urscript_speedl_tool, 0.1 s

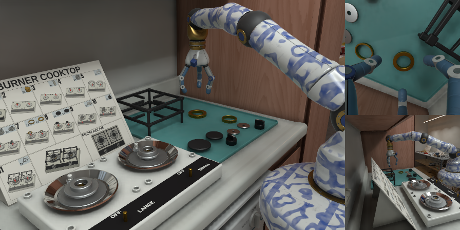R 89 343 1163, 1 100 -1, -74 1 67, 83, tips 0 -50 147, 43 25 147, -43 25 147. Base. Camera 472, -1 36 93, 100 2 0

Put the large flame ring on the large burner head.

speedl(in_tool([-0.057, 0.044, 0.177, 0.00, 0.00, 0.00]), a=5)
rq_move(105)
set_thumb([0.000, 0.000, 0.000])
set_index([0.000, 0.000, 0.000])
set_middle([0.000, 0.000, 0.000])
set_base([0.000, 0.000, 0.00])
